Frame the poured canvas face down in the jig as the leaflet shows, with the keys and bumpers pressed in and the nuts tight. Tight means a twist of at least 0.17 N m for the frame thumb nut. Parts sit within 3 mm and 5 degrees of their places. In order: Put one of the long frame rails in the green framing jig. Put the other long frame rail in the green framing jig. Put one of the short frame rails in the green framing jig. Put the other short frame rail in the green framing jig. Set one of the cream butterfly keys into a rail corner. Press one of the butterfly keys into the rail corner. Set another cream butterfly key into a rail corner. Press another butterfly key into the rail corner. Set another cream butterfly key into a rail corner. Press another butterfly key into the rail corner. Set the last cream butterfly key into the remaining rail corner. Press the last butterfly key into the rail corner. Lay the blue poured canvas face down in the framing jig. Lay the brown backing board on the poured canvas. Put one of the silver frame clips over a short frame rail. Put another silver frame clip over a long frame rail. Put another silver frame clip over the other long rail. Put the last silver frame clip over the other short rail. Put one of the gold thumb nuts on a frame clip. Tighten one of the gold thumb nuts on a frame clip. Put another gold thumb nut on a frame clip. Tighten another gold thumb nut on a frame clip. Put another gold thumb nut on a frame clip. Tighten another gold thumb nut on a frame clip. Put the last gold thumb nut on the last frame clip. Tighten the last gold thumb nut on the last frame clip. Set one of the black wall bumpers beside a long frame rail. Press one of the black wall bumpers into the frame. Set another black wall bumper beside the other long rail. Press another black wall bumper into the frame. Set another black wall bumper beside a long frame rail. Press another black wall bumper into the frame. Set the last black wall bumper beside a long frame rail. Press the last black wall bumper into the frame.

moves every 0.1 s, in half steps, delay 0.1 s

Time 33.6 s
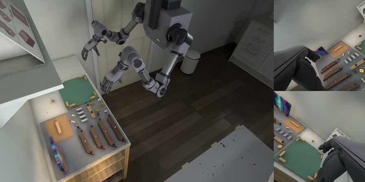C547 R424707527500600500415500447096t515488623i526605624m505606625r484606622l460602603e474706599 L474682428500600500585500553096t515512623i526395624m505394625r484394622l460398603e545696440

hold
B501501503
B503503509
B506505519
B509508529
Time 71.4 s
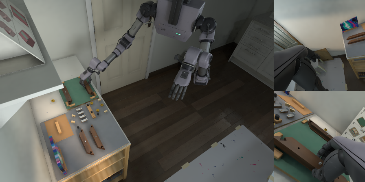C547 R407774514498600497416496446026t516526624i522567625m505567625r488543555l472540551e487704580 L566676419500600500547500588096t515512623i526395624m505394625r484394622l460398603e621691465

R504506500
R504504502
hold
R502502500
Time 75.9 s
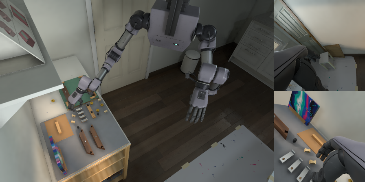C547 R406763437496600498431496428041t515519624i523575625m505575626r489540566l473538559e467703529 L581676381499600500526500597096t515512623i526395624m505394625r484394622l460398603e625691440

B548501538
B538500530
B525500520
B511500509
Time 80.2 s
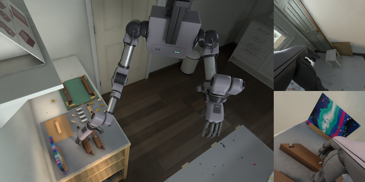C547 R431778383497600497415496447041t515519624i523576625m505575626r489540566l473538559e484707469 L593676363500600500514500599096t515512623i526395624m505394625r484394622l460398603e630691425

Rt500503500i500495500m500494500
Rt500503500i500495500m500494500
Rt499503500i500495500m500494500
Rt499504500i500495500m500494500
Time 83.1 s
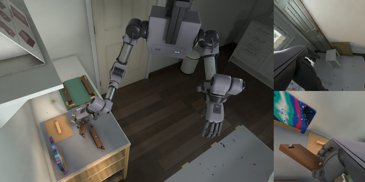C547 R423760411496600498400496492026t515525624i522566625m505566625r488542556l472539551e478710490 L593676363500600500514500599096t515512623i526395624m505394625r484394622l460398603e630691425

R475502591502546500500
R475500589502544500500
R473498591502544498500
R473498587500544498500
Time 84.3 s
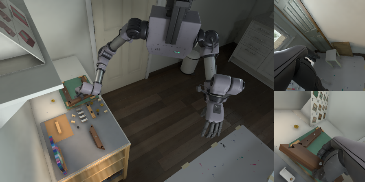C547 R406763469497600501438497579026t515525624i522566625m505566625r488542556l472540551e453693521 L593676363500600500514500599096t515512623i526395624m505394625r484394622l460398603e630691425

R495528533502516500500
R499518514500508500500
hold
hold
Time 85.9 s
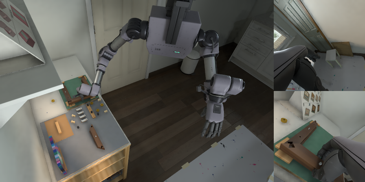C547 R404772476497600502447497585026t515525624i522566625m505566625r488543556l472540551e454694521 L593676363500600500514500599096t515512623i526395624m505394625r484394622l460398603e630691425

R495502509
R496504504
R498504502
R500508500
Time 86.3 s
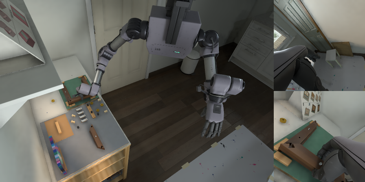C547 R403773478497600502447497585026t515525624i522566625m505566625r488543556l472540551e453693522 L593676363500600500514500599096t515512623i526395624m505394625r484394622l460398603e630691425

R500512498
R502512498
R500510498
R500508498
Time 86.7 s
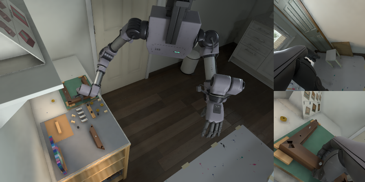C547 R403775477497600503447496585026t515525624i522566625m505566625r488543556l472540551e455695521 L593676363500600500514500599096t515512623i526395624m505394625r484394622l460398603e630691425

R502504498
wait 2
Rt502521494i499490497m500490497
Rt500499500i500499500m500499500
Ri500501500m500501500
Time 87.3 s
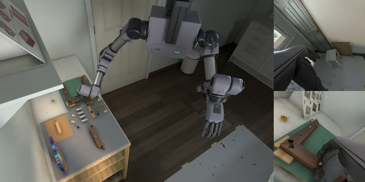C547 R403776477497600503447496585027t515525624i522566625m505566626r488543556l472540551e456696520 L593676363500600500514500599096t515512623i526395624m505394625r484394622l460398603e630691425

hold
Rt500500499i500501500
Rm500501500
Rt500496500i500504500m500504500
R500502500t500493500i501509499m500508499r500498504l500499504
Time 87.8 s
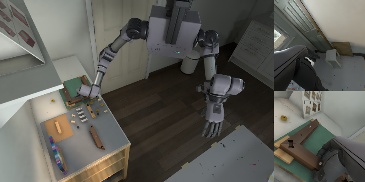C547 R404776477497600502447496585031t515523624i522569626m505568626r488543556l472540551e456696520 L593676363500600500514500599096t515512623i526395624m505394625r484394622l460398603e630691425

Rt500495500i501507499m500506499r500499505
Rt500499500i500502500r500499505l500499504
R500494500r500499505l500499504
R500488500m500499500r500499504l500499504
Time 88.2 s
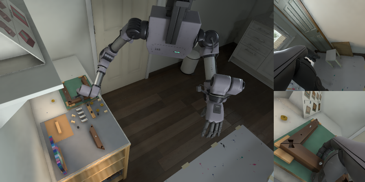C547 R404776477497600502447497585043t515518624i523576625m505576625r488542561l473539555e456696520 L593676363500600500514500599096t515512623i526395624m505394625r484394622l460398603e630691425

R500474500r500499504l500499503
R500456498
R505446487500494498500t500496500i500504500m500504500
R515446470502484498500t500495500i501506500m500506500
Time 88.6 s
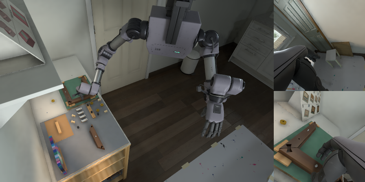C547 R404769477497600502446496584042t515518624i523575625m505575625r489540566l473538559e452692523 L593676363500600500514500599096t515512623i526395624m505394625r484394622l460398603e630691425

R527456447502472500500
R537472424500460500500i500502500
R544486413500454500500
R545496409500452500500
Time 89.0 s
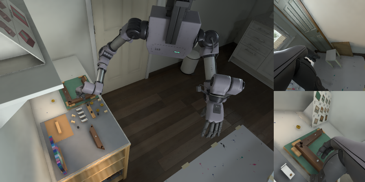C547 R410760464497600502428496569052t515514624i524580625m505580625r489540566l473538559e454693522 L593676363500600500514500599096t515512623i526395624m505394625r484394622l460398603e630691425

R547500407500452500500
R545502409500452500500
R547502409498450500500
R548504413498452500500
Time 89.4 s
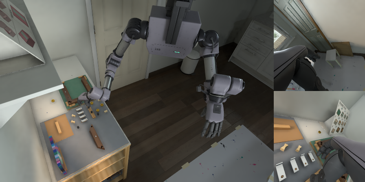C547 R420760444497600502408496539052t515513624i524580625m505581625r489540566l473538559e468705513 L593676363500600500514500599096t515512623i526395624m505394625r484394622l460398603e630691425

R549504411498452500500
R547502409498450500500
R547502407500450500500
R547502409500452500500
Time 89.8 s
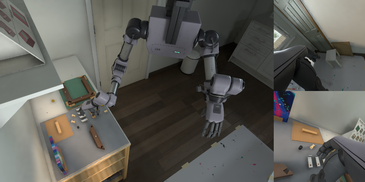C547 R430760425496600500400496504052t515513624i524580625m505581625r489540566l473538559e480710504 L593676363500600500514500599096t515512623i526395624m505394625r484394622l460398603e630691425

R549502407498450500500
R547504411498452498500
R544514417498454498500
R541528424498458500500
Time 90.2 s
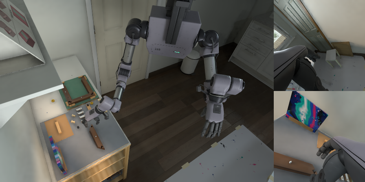C547 R440761405497600500405497468052t515513624i524580625m505581625r489540566l473538559e489712493 L593676363500600500514500599096t515512623i526395624m505394625r484394622l460398603e630691425

R534536438498466500500
R524536455498478498500
R512526477500488498500
R503514494
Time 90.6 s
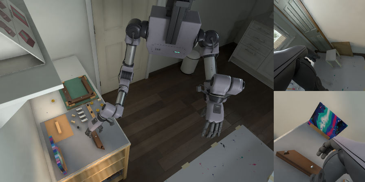C547 R447768393497600499415497448052t515513624i524580625m505581625r489540566l473538559e494712485 L593676363500600500514500599096t515512623i526395624m505394625r484394622l460398603e630691425

hold
R498500500498500500500
R500500500
hold
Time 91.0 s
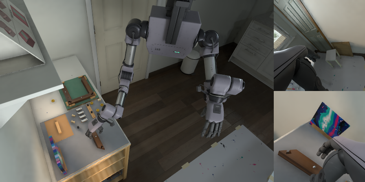C547 R447769393497600498415497447052t515513624i524580625m505581625r489540566l473538559e494712484 L593676363500600500514500599096t515512623i526395624m505394625r484394622l460398603e630691425

R500506500
R498516500
R498528500
R498536498
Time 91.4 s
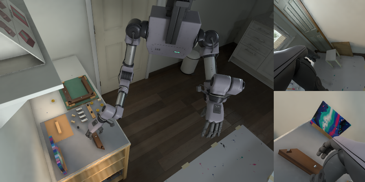C547 R447771393497600498415497447052t515513624i524580625m505581625r489540566l473538559e494712484 L593676363500600500514500599096t515512623i526395624m505394625r484394622l460398603e630691425

R500534498498500500500
R500522498
R500510502
R500502500
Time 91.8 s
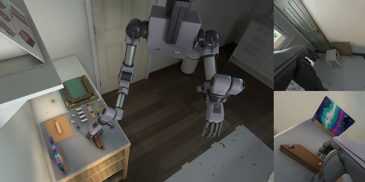C547 R447777392497600497415496447052t515513624i524580625m505581625r489540566l473538559e494712482 L593676363500600500514500599096t515512623i526395624m505394625r484394622l460398603e630691425

hold
Rt500502500i500498500m500499500
Rt500506500i500495500m500495500
hold
Rt500504500i500495500m500495500
Rt500503500i500495500m500495500
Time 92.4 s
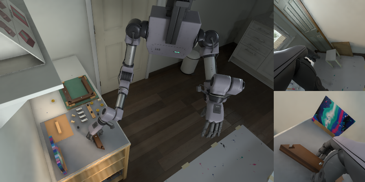C547 R447777392497600497415496447043t515518624i523576625m505577625r489540566l473538559e494712482 L593676363500600500514500599096t515512623i526395624m505394625r484394622l460398603e630691425

Rt500503500i500495500m500495500
Rt500503500i500495500m500495500
Rt500503500i500495500m500495500
Rt500503500i500495500m500495500
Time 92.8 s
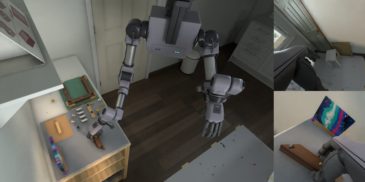C547 R447777392497600497415496447034t515521624i523570625m505570625r489540566l473538559e494712482 L593676363500600500514500599096t515512623i526395624m505394625r484394622l460398603e630691425

Rt500504500i500495500m500495500
Rt500505499i500497499m500498499
Rt502521495i499491497m500492497r500500498l500500499
Rt504534487i499484494m500485493r500500497l500500497
R500498500t504537485i498481493m500483492r500500497
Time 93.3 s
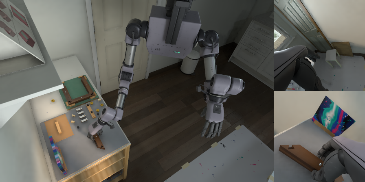C547 R447777392497600497415496447029t515523624i522566625m505567625r489540566l473538559e494712482 L593676363500600500514500599096t515512623i526395624m505394625r484394622l460398603e630691425

R502490500t504537485i498479493m500481492r500500497l500500498
R502476500r500500497l500500498
R500464500r500500497l500500498
R498452500r500500497l500500498
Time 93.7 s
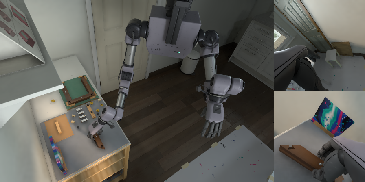C547 R447776392497600497415496447026t514525624i522566625m505566625r489540562l473538556e494712483 L593676363500600500514500599096t515512623i526395624m505394625r484394622l460398603e630691425

R498444500
R500452500i498480493r500501497l500501498
R502468500
R500484500
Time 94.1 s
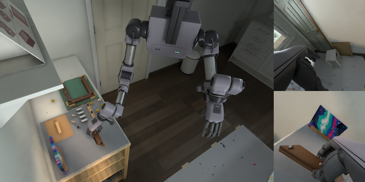C547 R447765393497600497415496447026t514525624i522565625m505566625r488541558l473538553e494712485 L593676363500600500514500599096t515512623i526395624m505394625r484394622l460398603e630691425

Rt506538484r500501499l500501499
R500500498
hold
B499499499
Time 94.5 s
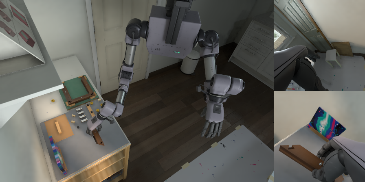C547 R447763393497600497415496447026t514525624i522566625m505566625r488542556l472539552e494712485 L593676363500600500514500599096t515512623i526395624m505394625r484394622l460398603e630691425

B495494492
B487485480
B477474465
B469465453
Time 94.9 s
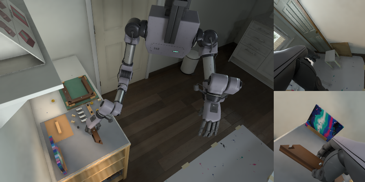C547 R442763398497600497414496449026t515525624i522566625m505566625r488542556l472540552e491712489 L587676365500600500517500599096t515512623i526395624m505394625r484394622l460398603e625691426

B463459445
B460455441
B461456442
B463459445
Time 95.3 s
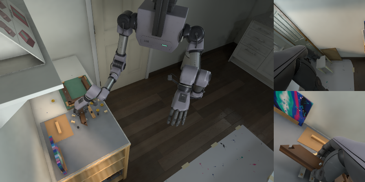C547 R413763436497600498407496463026t515525624i522566625m505566625r488542556l472540552e476712518 L551676381500600500532500595096t515512623i526395624m505394625r484394622l460398603e599691434

B469466453
B476473463
R502500498 B486483477
B495493491
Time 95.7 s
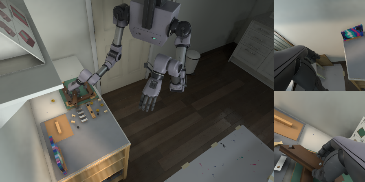C547 R392763475497600498403496477026t515525624i522566625m505566625r488542556l472540552e467712547 L521676400500600500546500589096t515512623i526395624m505394625r484394622l460398603e576691446

hold
hold
hold
hold
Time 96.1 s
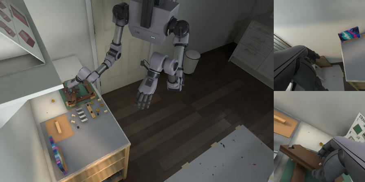C547 R391763478497600498402496479026t515525624i522566625m505566625r488542556l472540552e466712549 L518676401500600500547500588096t515512623i526395624m505394625r484394622l460398603e573691447

hold
R500500502500498500500
R497496508500492500500
R494492517500482500500
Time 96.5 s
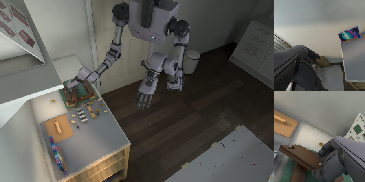C547 R391763478496600498402496478026t515525624i522566625m505566625r488542556l472540552e466712550 L518676401500600500547500588096t515512623i526395624m505394625r484394622l460398603e573691447

R489492529500470500500
R484492538500460500500
R482494544500454500500
R484496544500454498500
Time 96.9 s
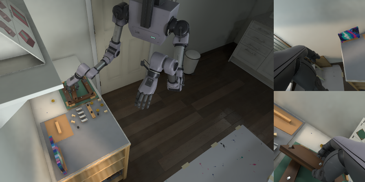C547 R388761484497600498409496459026t515525624i522566625m505566625r488542556l472540552e462712560 L518676402500600500547500588096t515512623i526395624m505394625r484394622l460398603e573691447

R486498542500454498500
R484498542498452500500
R482498544498452500500
R483500546500454498500
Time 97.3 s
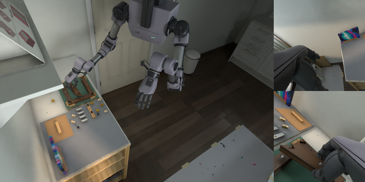C547 R385761493498600497429496430026t515525624i522566625m505566625r488542556l472540552e452707577 L518676402500600500547500588096t515512623i526395624m505394625r484394622l460398603e573691447

R484500544500454498500
R484500544500452498500
R483500546500452498500
R481500546500454498500
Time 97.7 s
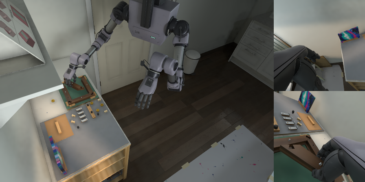C547 R382761501499600497454497412026t515525624i522566625m505566625r488542556l472540552e438696591 L518676402500600500547500588096t515512623i526395624m505394625r484394622l460398603e573691447

R483500546500454498500
R483502546500454498500
R481500546500452498500
R480498544500452500500
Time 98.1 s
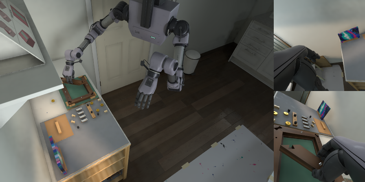C547 R378761513501600497491497400026t515525624i522566625m505566625r488542556l472540552e426684596 L518676402500600500547500588096t515512623i526395624m505394625r484394622l460398603e573691447

R482498542500454500500
R484502544502454498500
R482512542502454498500
R484524540502456498500
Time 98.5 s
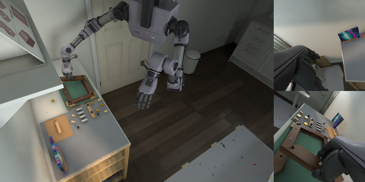C547 R375762522502600498526497404026t515525624i522566625m505566625r488542556l472540552e419678594 L518676402500600500547500588096t515512623i526395624m505394625r484394622l460398603e573691447

R489532531500464498500
R492530521500474500500
R497520510502488500500
hold
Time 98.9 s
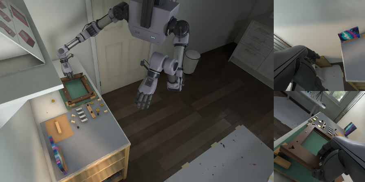C547 R372767529503600497551496414026t515525624i522566625m505566625r488542556l472540552e418682584 L518676402500600500547500588096t515512623i526395624m505394625r484394622l460398603e573691447

R500502502502500500500
hold
hold
R498504500500498500500
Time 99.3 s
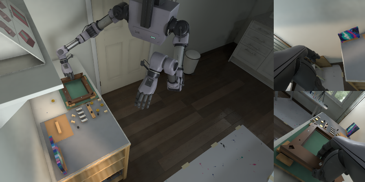C547 R372768529503600499552497415026t515525624i522566625m505566625r488542556l472540552e418683582 L518676402500600500547500588096t515512623i526395624m505394625r484394622l460398603e573691447

R498508500500496500500
R500514498
R502516498
R506512495
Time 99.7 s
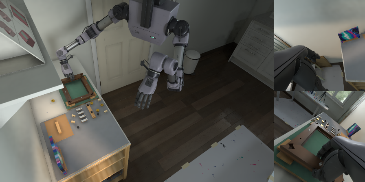C547 R372771529503600498554497416026t515525624i522566625m505566625r488542556l472540552e418684580 L518676402500600500547500588096t515512623i526395624m505394625r484394622l460398603e573691447

R505508493
R505504491
R505502491
R504504496
